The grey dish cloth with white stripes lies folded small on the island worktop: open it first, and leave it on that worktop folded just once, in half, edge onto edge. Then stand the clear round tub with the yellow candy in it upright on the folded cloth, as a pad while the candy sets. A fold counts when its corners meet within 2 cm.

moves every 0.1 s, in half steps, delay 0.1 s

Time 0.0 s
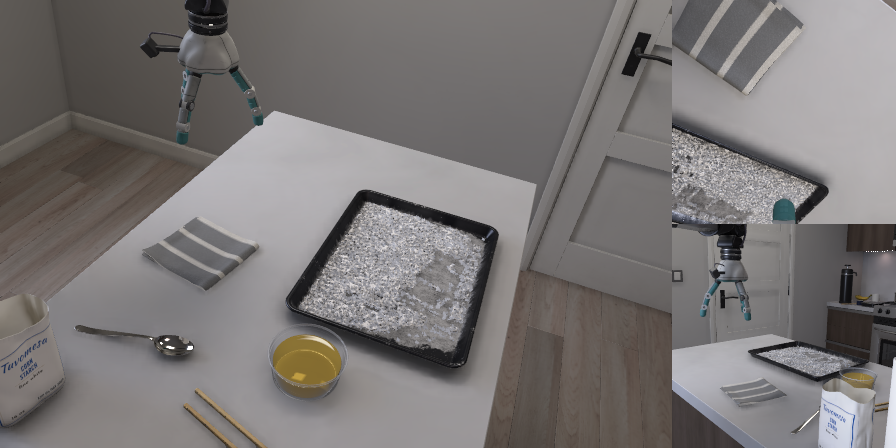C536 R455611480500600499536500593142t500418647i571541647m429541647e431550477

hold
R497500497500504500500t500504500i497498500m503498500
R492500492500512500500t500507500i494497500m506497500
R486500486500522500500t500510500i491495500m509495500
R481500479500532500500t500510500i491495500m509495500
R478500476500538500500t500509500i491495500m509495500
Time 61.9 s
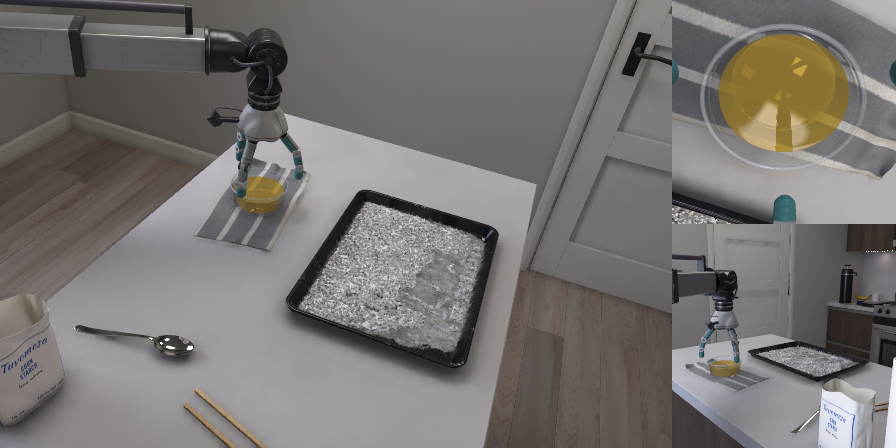C536 R476650504500600500536500593136t500424647i566538647m435538646e452590498

R498442499e498454499
R498442499e498454499
R500444500e498454499
R500454500e500454500
R500470500e500470500
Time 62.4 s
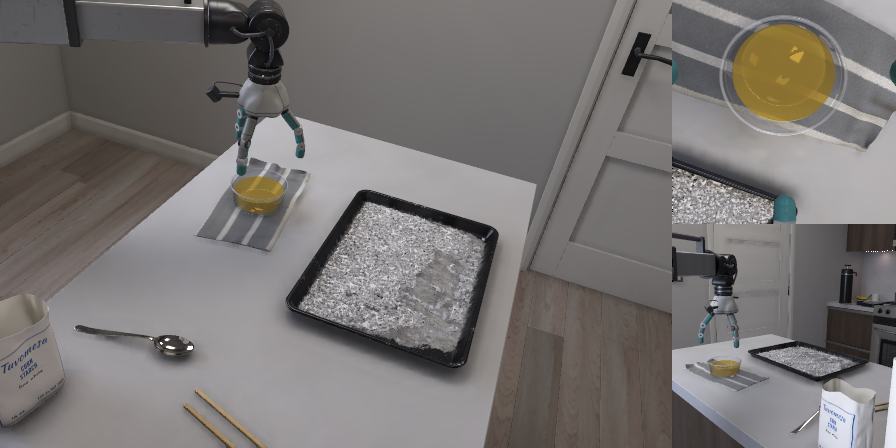C536 R475638504500600500536500593136t500424647i566538647m435538646e452577498

hold
hold
hold
hold
hold
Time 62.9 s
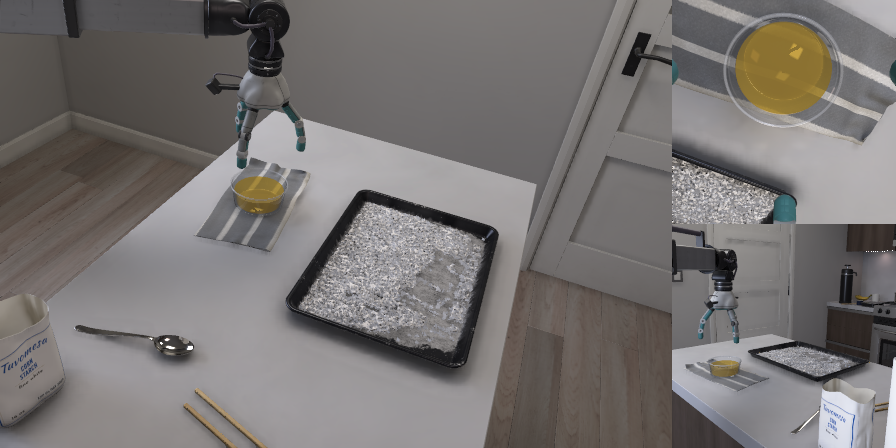C536 R475635504500600500536500593136t500424647i566538647m435538646e452573498

hold
hold
hold
hold
hold
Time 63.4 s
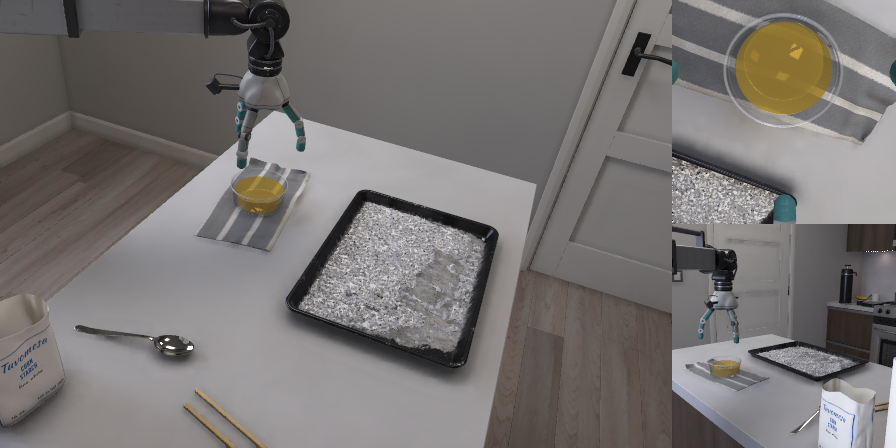C536 R475635504500600500536500593136t500424647i566538647m435538646e452573498

done
